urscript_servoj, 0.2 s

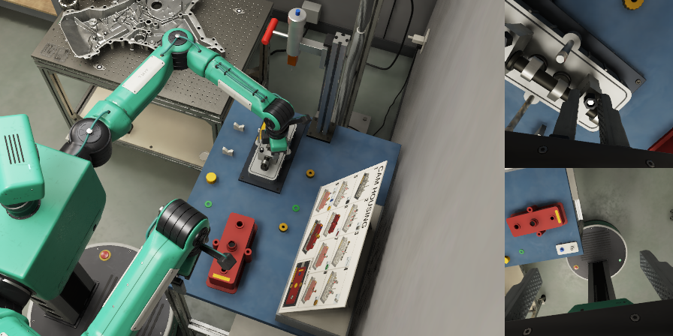R joints 126 15 -80 79 -58 114 -106, 501 -18 523, 0 0 -100, 0 -100 0, 110. L joints 79 81 -81 101 88 -88 48, 512 532 108, 0 -1 -100, 47 -88 1, 21. Torso joints 635. Base. Camera 747 -351 1672, -16 45 -88, 94 34 1
servoj([2.1924, 0.2673, -1.3905, 1.3749, -1.0038, 1.9830, -1.8559]) # right
rq_move(0) # right
servoj([1.3775, 1.4065, -1.4192, 1.7608, 1.5393, -1.5320, 0.8385]) # left
rq_move(206) # left
set_torso([0.635])
set_base([0.000, 0.000, 0.0000])

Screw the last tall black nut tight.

servoj([2.1987, 0.2658, -1.3946, 1.3686, -0.9995, 1.9839, -1.8604]) # right
servoj([1.4496, 1.4091, -1.4945, 1.7649, 1.5487, -1.5225, 1.3305]) # left
set_torso([0.632])
set_base([0.000, 0.000, 0.0002])
